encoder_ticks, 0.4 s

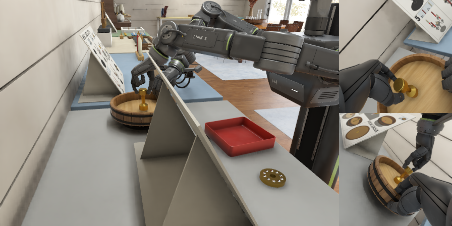R joints -56 145 43 108 42 -15 78, 578 -72 52, 25 20 -95, 74 59 32, 6, tips 13 29 104, 18 47 106, 3 48 105, -11 50 102, -24 57 92. L joints 103 12 -96 64 80 -63 42, 665 -3 108, 0 0 -100, -97 26 0, 16, tips 10 -21 104, 12 -60 105, 6 -38 52, -9 -36 47, -18 -35 42. Torso joints 539. Base. Camera 758 753 366, -22 -89 -41, -97 23 1
1412,3698,2540,3275,2530,1880,2939,6,13,29,104,18,47,106,3,48,105,-11,50,102,-24,57,92,3225,2183,951,2774,2958,1329,2521,16,10,-21,104,12,-60,105,6,-38,52,-9,-36,47,-18,-35,42,539,0,0,2048

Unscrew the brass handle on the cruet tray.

1410,3695,2543,3277,2527,1878,2940,0,14,44,99,17,35,102,3,44,103,-11,49,102,-24,56,92,3225,2182,951,2774,2958,1329,2520,22,12,-15,104,13,-63,105,6,-37,60,-9,-34,53,-18,-33,48,539,0,0,2048
